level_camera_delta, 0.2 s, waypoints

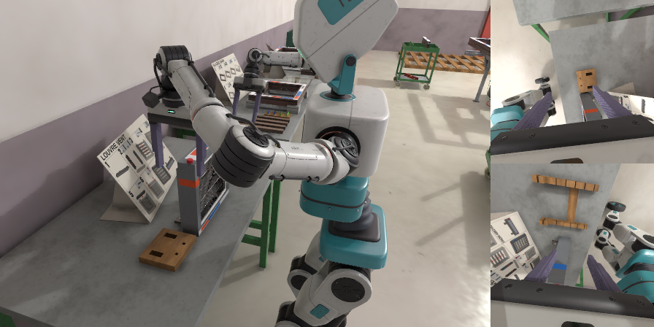R 5 490 1320, -15 88 -46, 95 0 -31, 77. L -156 404 735, -2 100 1, -95 -3 31, 103. Base. Camera 772, 1 47 88, 100 -2 0

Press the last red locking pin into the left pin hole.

done
